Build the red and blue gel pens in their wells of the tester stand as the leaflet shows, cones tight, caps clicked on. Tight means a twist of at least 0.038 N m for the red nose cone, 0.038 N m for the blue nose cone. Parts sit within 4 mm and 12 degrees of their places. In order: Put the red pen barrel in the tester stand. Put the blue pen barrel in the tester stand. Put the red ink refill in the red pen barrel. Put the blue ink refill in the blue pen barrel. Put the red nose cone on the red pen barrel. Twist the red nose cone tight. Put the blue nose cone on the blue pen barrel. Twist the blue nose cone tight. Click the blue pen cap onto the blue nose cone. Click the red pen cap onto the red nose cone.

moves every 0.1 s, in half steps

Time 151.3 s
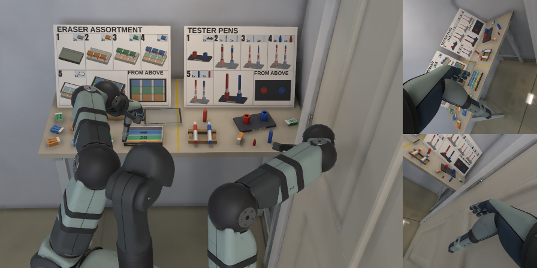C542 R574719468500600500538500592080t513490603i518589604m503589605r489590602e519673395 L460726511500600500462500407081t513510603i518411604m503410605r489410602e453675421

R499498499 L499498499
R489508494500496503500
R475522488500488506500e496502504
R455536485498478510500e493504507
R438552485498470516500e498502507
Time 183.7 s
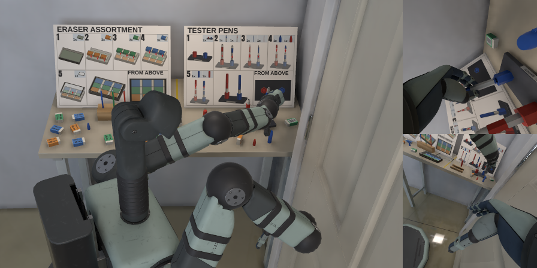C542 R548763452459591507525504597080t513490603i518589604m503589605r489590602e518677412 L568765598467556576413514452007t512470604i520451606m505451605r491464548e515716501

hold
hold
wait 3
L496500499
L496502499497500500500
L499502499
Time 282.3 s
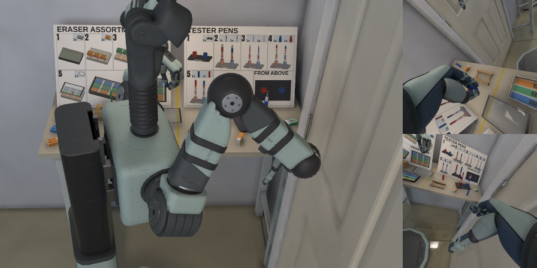C542 R554733479460591513540504592080t513490603i518589604m503589605r489590602e518647445 L485744589494599491408498540003t512469604i521455605m505453605r492465549e476653566

L620474512501474499500
L624488511501474499500
L626500509503476497500
L623506512503476497500
L621508513501474499500
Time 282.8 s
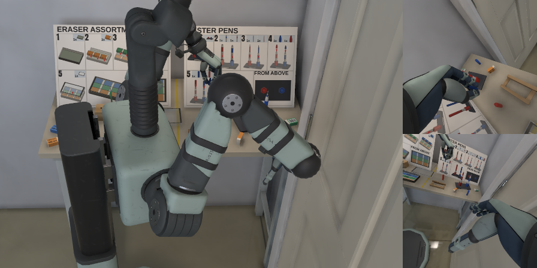C542 R554733479460591514540504591080t513490603i518589604m503589605r489590602e518647445 L519743593497600491402498518003t513469604i521455605m505454604r492465549e487652559

L621512513503474497500e558522488
L620514512503476497500
L621514511503476497500
L620510509504476499500
L607508510504478499500
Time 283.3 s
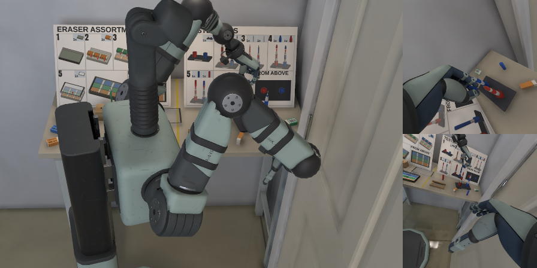C542 R554733479460591513540504591080t513490603i518589604m503589605r489590602e518647445 L552746596499600492400499497003t513469604i521455605m505454604r492465549e501658555

L590506510503482497500
L572510508501484499500
L554516504501488499500
L530518502501492499500t500495499m500502499
L513516502t500496499i499503499
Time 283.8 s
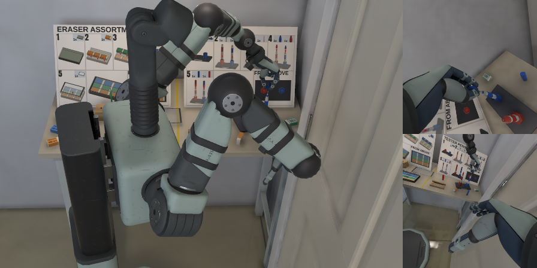C542 R554733479460591514540504592080t513490603i518589604m503589605r489590602e518647445 L567750598500600493401499486003t512470604i520455605m505454604r492465549e509664555

Lr500500501
hold
hold
hold
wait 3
L496500499506500492500
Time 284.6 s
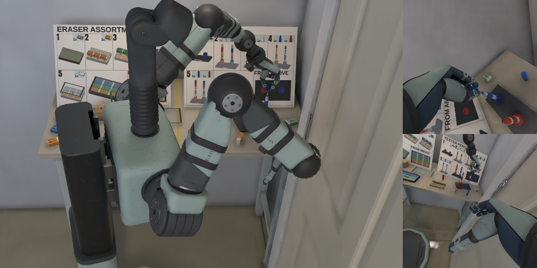C542 R554733479460591514540504592080t513490603i518589604m503589605r489590602e518647445 L568751598501600493401500486003t512470604i520455605m505454604r492465550e509665555

L494504497509500486500
L494514497506500489500
L497522500
L499524499
L499520499
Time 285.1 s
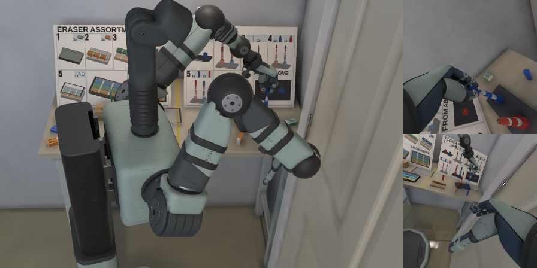C542 R554733479460591514540504591080t513490603i518589604m503589605r489590602e518647445 L567755598508600497401507486003t512470604i520455605m505454604r492465550e510666556

L497512497501504499500
L497506497501510499500
L497504497500518500500
L499504499500526500500
L500504500500538500500
